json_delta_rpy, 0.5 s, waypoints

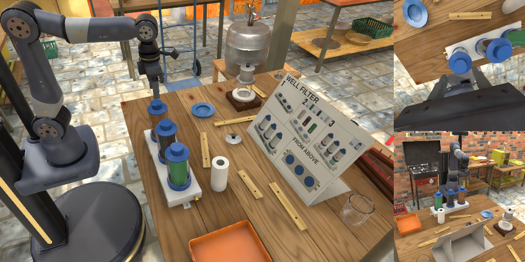R 440 -95 266, 0 0 -100, -4 -100 0, 60. Camera 293 -897 782, 27 70 -67, 93 -36 0

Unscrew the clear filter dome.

{"arm": {"position": {"x": 1.3, "y": -6.1, "z": -47.7}, "rotation": {"roll": 0.0, "pitch": 0.0, "yaw": -0.5}}}
